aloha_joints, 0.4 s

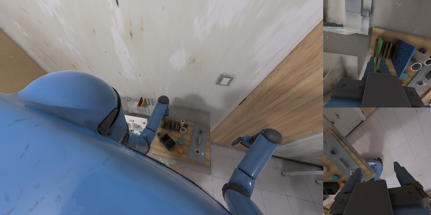R joints 4 20 92 0 -112 -4, 547 -251 216, 0 0 -100, 0 -100 0, 94. L joints 15 5 98 0 -103 10, 455 315 138, 0 0 -100, 42 -91 0, 18. Torso joints 840. Base. Head 38 55. Camera 87 44 936, 45 35 -82, 62 -79 0
[0.259, 0.093, 1.702, 0.000, -1.796, 0.178, 0.19, 0.076, 0.351, 1.598, 0.000, -1.949, -0.076, 1.00, 0.840, 0.000, 0.000, 0.000, 0.663, 0.960]

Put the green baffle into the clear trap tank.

[0.258, 0.089, 1.673, 0.000, -1.762, 0.179, 0.19, 0.076, 0.351, 1.598, 0.000, -1.949, -0.076, 1.00, 0.840, 0.000, 0.000, 0.000, 0.663, 0.960]
